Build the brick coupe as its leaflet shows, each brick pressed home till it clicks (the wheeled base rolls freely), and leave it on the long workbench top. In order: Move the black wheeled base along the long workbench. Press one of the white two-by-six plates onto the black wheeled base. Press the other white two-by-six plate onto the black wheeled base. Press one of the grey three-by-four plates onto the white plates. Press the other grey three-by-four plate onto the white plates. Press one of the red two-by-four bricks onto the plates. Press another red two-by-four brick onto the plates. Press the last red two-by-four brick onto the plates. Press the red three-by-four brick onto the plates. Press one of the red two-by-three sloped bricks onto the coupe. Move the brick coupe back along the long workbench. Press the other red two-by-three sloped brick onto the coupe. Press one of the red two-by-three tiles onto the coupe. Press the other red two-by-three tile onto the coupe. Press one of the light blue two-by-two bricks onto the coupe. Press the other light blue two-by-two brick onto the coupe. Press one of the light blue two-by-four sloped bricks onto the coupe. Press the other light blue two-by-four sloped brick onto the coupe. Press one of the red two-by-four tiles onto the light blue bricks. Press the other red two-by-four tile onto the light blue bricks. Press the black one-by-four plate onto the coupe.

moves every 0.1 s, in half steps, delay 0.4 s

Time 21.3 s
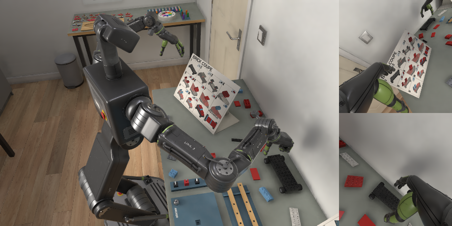C542 R609727429499600500596501527082t515498624i523595625m506595625r490540566l478539559e534674366 L496683573500600500401500514096t515512623i521394624m504394625r487393622l472396602e404665587

R503520502
R498504503500500500500
hold
R498496499
hold
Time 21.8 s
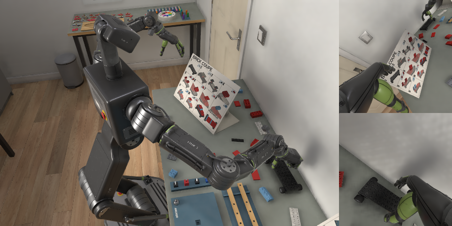C542 R619744423500600500599500516082t515498624i523595625m506595625r490540566l478539559e536679372 L496683573500600500401500514096t515512623i521394624m504394625r487393622l472396602e404665587

hold
hold
hold
R497496500
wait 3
R504510501
R509526502
R504536501
R503536500
